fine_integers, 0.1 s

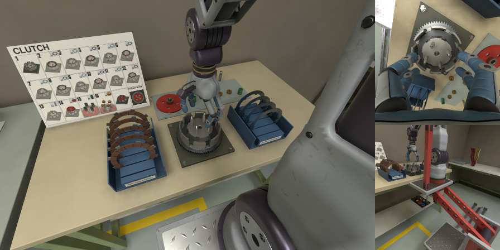R 630 3 996, 0 0 -100, 88 47 0, 78, tips 19 -46 147, 18 48 147, -18 48 147, -18 -48 147. Base. Head -19 49. Camera 288 165 1373, 62 -21 -76, -32 -95 0
63044,282,99574,16188,26880,4,7810,1853,-4594,14669,1842,4816,14655,-1842,4840,14684,-1842,-4849,14671,0,0,0,-3306,8569

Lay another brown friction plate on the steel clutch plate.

62522,2471,103119,17468,26068,-1,5993,1853,-3746,14669,1842,3653,14656,-1842,3731,14685,-1842,-3690,14672,0,13,0,-3310,8569
